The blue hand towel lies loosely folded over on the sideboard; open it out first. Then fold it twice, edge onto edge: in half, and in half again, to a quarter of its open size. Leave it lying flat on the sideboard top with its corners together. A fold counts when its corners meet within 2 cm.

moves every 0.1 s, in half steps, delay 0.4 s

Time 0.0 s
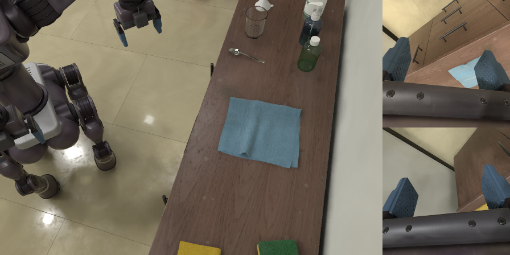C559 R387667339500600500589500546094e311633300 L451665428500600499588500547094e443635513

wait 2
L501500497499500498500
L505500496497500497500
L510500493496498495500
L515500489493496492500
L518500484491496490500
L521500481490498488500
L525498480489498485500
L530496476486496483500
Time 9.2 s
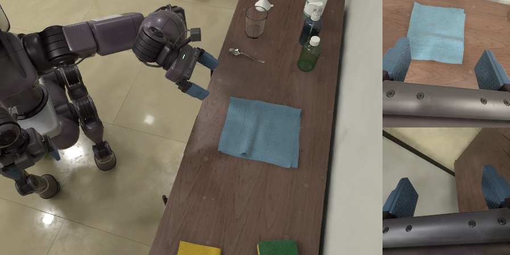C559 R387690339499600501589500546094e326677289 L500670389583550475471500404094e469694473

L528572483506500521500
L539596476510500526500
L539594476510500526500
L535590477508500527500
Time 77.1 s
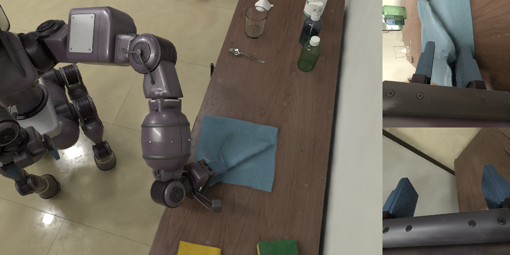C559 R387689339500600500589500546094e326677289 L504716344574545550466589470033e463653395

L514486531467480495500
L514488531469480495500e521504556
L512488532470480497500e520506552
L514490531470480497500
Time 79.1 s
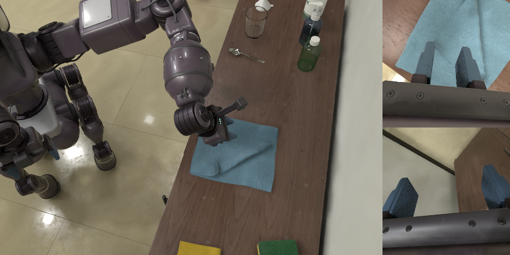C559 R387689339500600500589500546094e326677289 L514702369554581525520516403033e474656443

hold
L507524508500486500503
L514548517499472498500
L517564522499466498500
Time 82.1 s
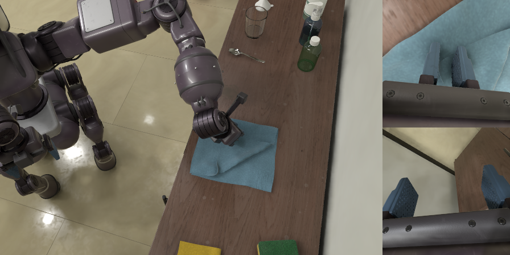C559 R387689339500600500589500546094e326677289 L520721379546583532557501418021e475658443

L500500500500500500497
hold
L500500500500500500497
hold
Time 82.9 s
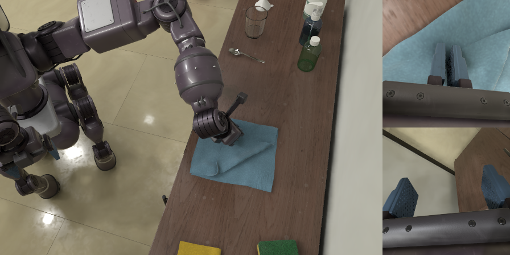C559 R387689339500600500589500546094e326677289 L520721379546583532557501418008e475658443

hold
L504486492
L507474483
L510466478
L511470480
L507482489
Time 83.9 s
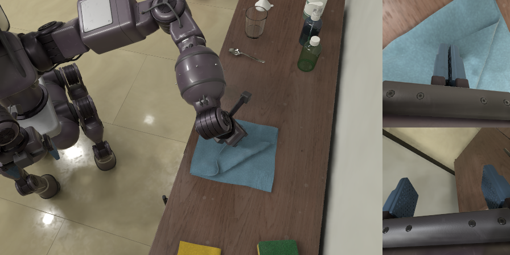C559 R387689339500600500589500546094e326677289 L522714375546583532557501418002e475657440

L507488487509512501500
L512478477516524504500
L516474470521530506500e498492467
L516474470521530506500e500492465
L515474468521530506500e500490465
L515470468523530506500e497488463
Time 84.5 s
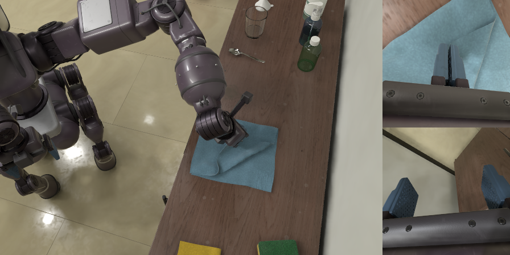C559 R387689339500600500589500546094e326677289 L523713373547582533552505415002e474655437

L519474465523530506500e493488456
L522480457523530506500e490488449
L525484451523528506500e487490439
L525486446522528504500e485498431
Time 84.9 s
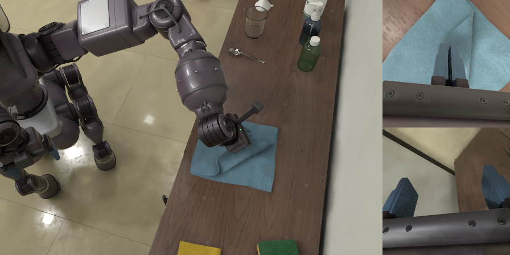C559 R387689339500600500589500546094e326677289 L526707367551579534532520407002e473653429

L529494443523528506500
L529502443523528506500
L527508444525528505500
L525514446525528505500
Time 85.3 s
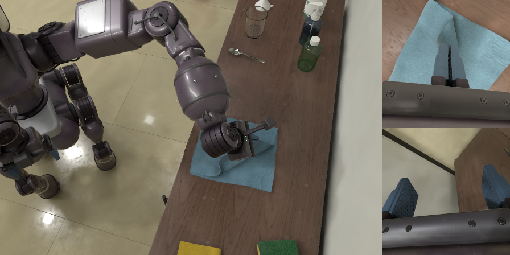C559 R387689339500600500589500546094e326677289 L530703358555575536512536407002e471652417

L524524449525528505500
L523530451525528505500e477546434
L515528460518522505500e488556455
L507524477511514503500e501558483
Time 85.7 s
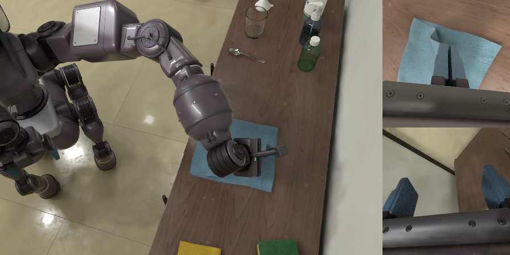C559 R387689339500600500589500546094e326677289 L536704346560571537492551415002e466654401

L505520490507508502500e508554498
L505512496e505542503
L502506499502500499500e503524501
hold
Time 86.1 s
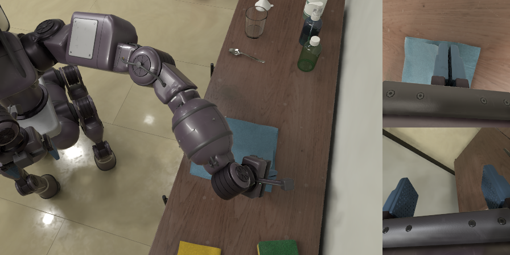C559 R387689339500600500589500546094e326677289 L540709337564568537476563426002e463665391

hold
hold
L502502499500502500500
L504512492499516498500
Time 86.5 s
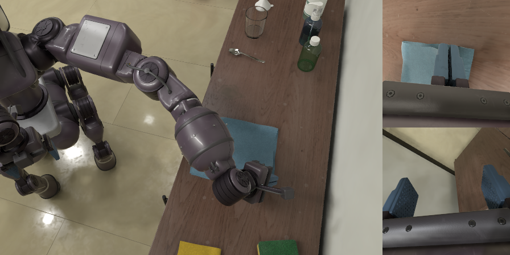C559 R387689339500600500589500546094e326677289 L541711336564567537474564428002e464670391

L506524486497528497500
L507530481495536497500
L506530479496534499500
L502518487497522499500
L501508496
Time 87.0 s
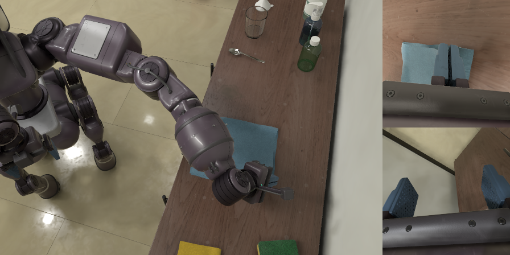C559 R387689339500600500589500546094e326677289 L541713335568566532470565430002e466670394

hold
hold
hold
L500500500500500500526
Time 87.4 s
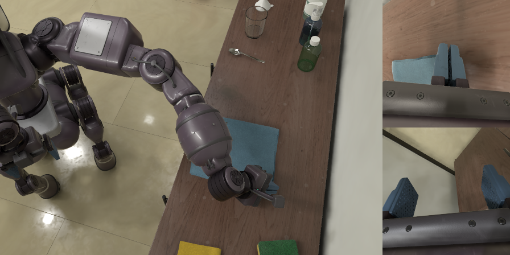C559 R387689339500600500589500546094e326677289 L542717332573566517458564435002e468670399

hold
hold
hold
hold
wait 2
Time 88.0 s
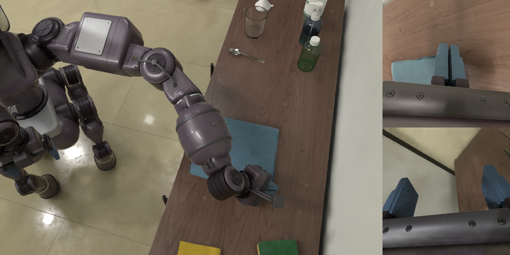C559 R387689339500600500589500546094e326677289 L542717332573566517458563435002e468670399

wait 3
L497496499
L482482491
L467466487
L464464499492492500500
L473472515484482501500e510488526
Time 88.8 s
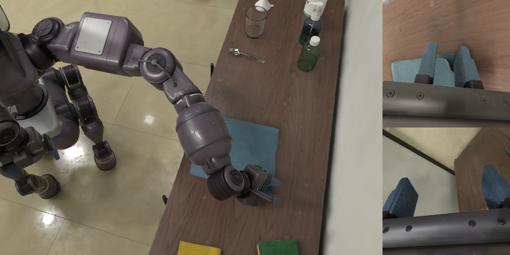C559 R387689339500600500589500546094e326677289 L542717332573566517458563435028e468670399

L484482528478474503500e512494532
L487486533477472501500
L488484537475470501500
L488484535475470501500
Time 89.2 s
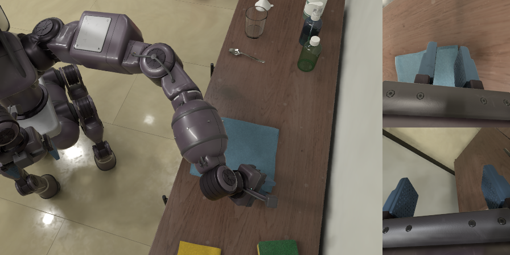C559 R387689339500600500589500546094e326677289 L536711331573566517460561431028e469666402

L488484535475470501500
L488486535475470501500
L488486535473470502500
L488486535473470502500
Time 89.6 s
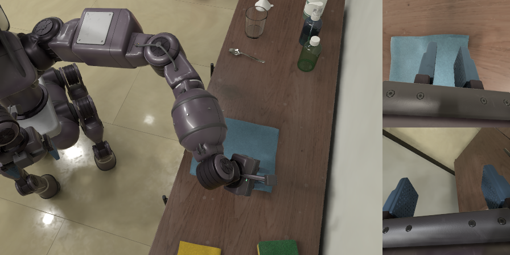C559 R387689339500600500589500546094e325677289 L533708338568571519475547415028e471664410

L490484535475470501500
L488484535475470501500
L488484535475470501500
L488486535475472501500
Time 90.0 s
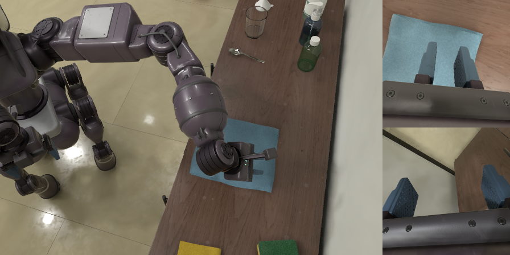C559 R387689339500600500589500546094e325677289 L530704345563575520494530405028e473662418

L487486533475472501500
L489486531478472503500
L494490521486482502500
hold
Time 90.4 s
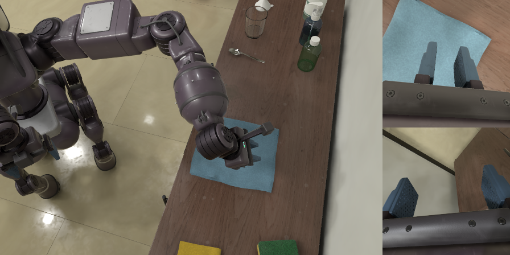C559 R387689339500600500589500546094e325677289 L528701353558579519515513402028e474660427

hold
L500500500500500500500
L500502500500498500540
L497514503499496503540
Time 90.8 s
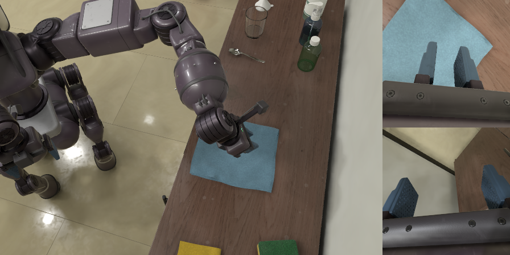C559 R387689339500600500589500546094e325677289 L526699358554582517529501404028e475659432

L491530505497494505540
L490538509497492505540
L490538507497492505540
L490538507497492505540e503512501
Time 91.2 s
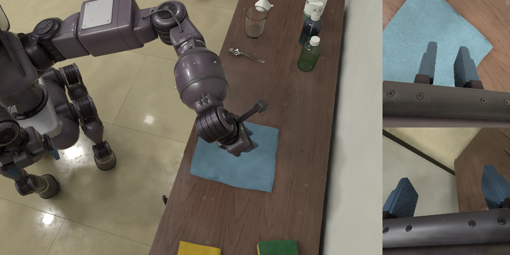C559 R387689339500600500589500546094e325677289 L526699358554583517530500405028e475659432

L490538507497490505540
L490538507497490505500
L491536505497492505500
L492536507497492505500
